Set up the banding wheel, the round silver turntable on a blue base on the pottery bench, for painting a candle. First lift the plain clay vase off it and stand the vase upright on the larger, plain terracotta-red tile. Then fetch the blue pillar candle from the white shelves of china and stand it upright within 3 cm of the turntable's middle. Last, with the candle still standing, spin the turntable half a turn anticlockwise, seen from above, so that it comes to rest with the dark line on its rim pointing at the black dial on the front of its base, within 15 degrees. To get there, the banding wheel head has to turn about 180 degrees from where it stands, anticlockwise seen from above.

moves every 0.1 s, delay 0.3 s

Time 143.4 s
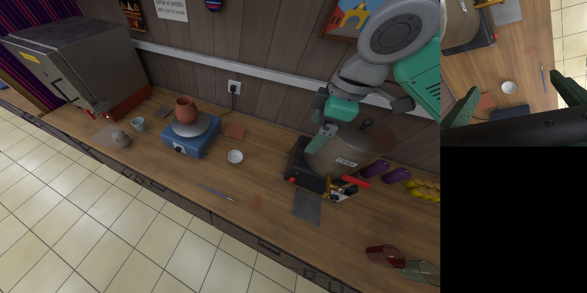C553 R562575315500600500455500411110e618554260

hold
B500498503
B500494510
B500487521
B500480531
B499473541
B498467550
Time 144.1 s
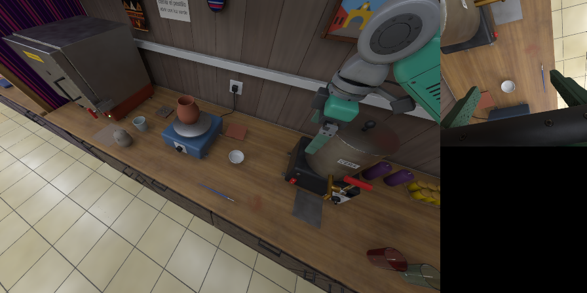C554 R562575315500600500455500411110e618554260

B497462558
B495457564
B492454569
B489451574
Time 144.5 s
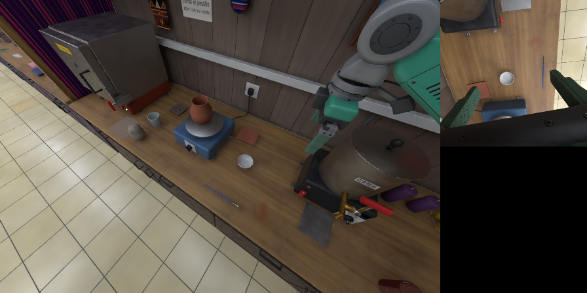C554 R562575315500600500455500411110e618554257

B486449577
B482448579
B479449579
B476451579
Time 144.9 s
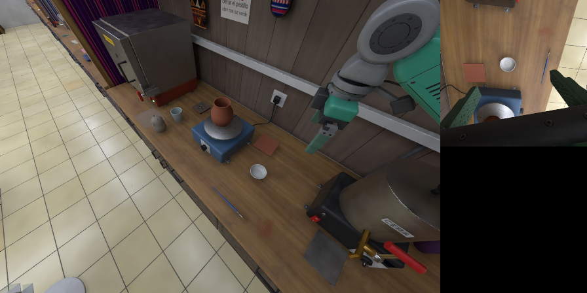C554 R562575315500600500455500411110e617554256

B474455575
B474460570
B474465565
B475470559
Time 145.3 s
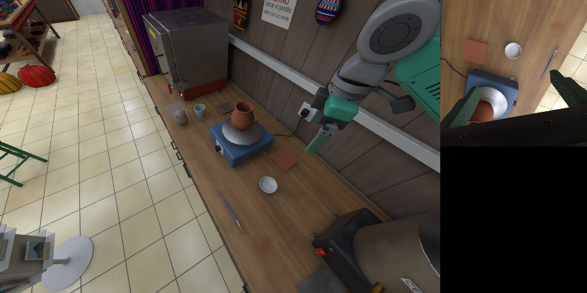C553 R562575315500600500455500411110e617554257

B478475551
B481480544
B484485534
B488490524
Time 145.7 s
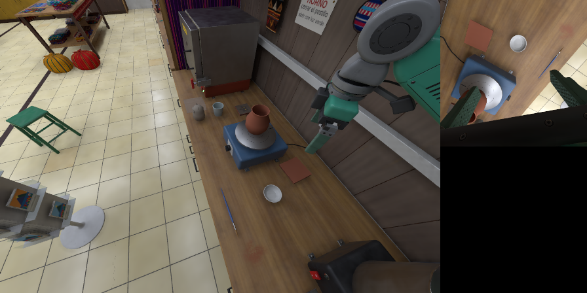C553 R562575315500600500455500411110e618554260

B493494514
hold
hold
hold
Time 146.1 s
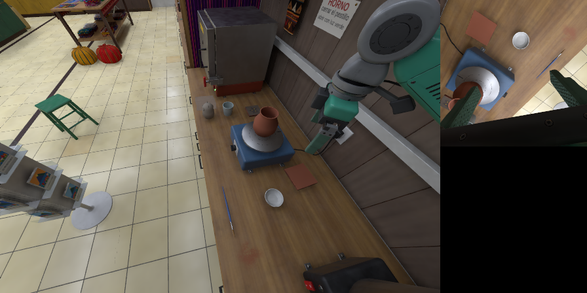C553 R562575315500600500455500411110e618554260

hold
hold
R500497500e500497500
R500491500e500491500
R500483500e500483500
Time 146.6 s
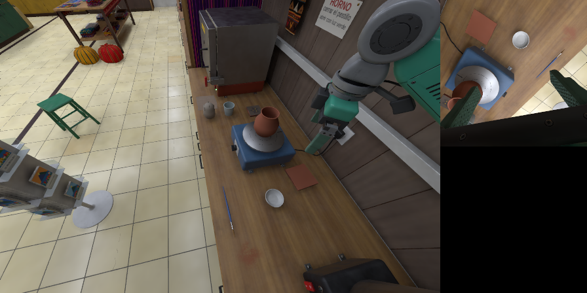C553 R562575315500600500455500411110e618554260

R500476500e500478501
R500471500e499474501
R500476500e500477500
R500479500e500478500
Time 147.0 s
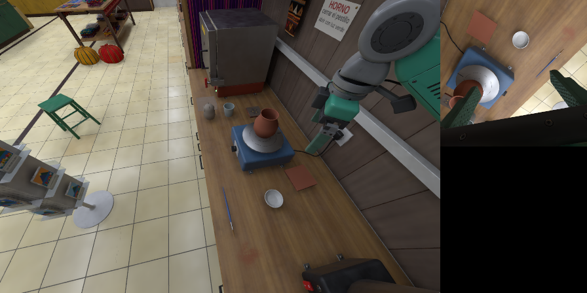C553 R562574315500600500455500411110e618552260

R500477500e500477500
R500476500e500476500
R500477500e500477500
R500479500e500479500
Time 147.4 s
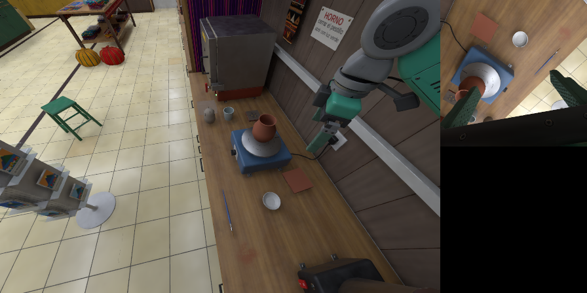C553 R562573315500600500455500411110e618552260

R500481500e500481500
R500486500e501484499
Re501491499
hold
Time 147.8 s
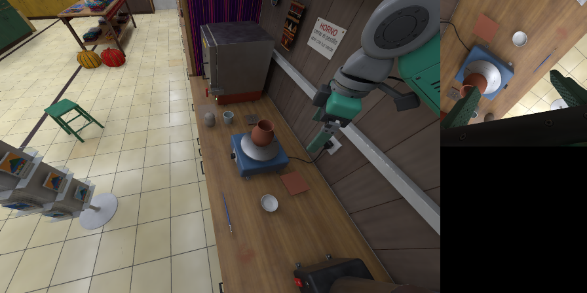C553 R562573315500600500455500411110e618552260

hold
hold
hold
hold
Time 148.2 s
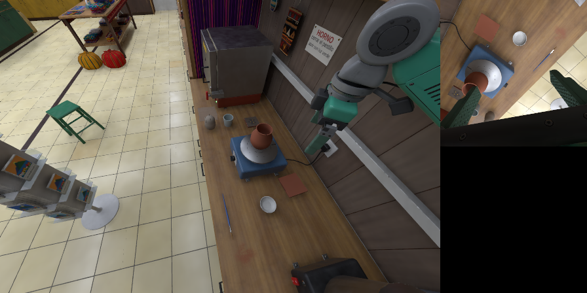C553 R562575315500600500455500411110e618555260

R500507509500494499500e499494501
R499515518500488498500e498488502
R499521524500484497500e495483505
R499523527500483497500e493481507
R499524529500481497500e491478508
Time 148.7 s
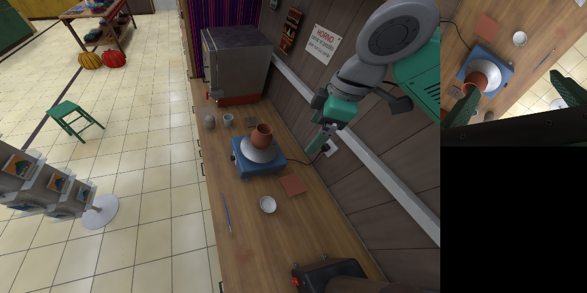C553 R562577317501600500460500408110e617552261

R499523529501481497500e490481509
R500523529501481497500e489493512
R499524529501481497500e488504515
R499524529501482497500e488509515
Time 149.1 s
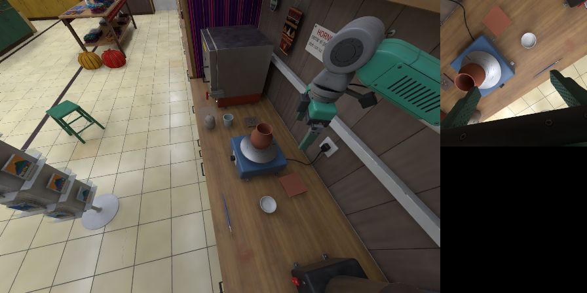C553 R562587328505600499484500401110e614544264

R498524529502482497500
R498524529502481497500
R498525529502481497500
R499524529502481497500
